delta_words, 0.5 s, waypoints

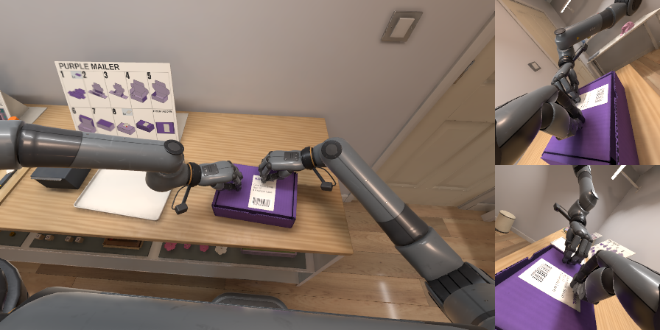R 61 563 360, -39 92 2, -91 -38 17, 0, tips 16 49 121, 24 53 124, 6 51 124, -13 51 121. L -39 565 332, 36 92 14, -87 38 -32, 0, tips 16 -48 121, 24 -53 125, 6 -51 124, -13 -52 121. Base. Camera 1477, 0 80 59, 100 0 0

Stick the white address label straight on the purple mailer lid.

R left 1 down 7 near 13 tipnear 1t507528482i498478489m500489495r500500500 L down 8 away 1 tipaway 0t506470481i498522489m500511495r500499500 B500500500
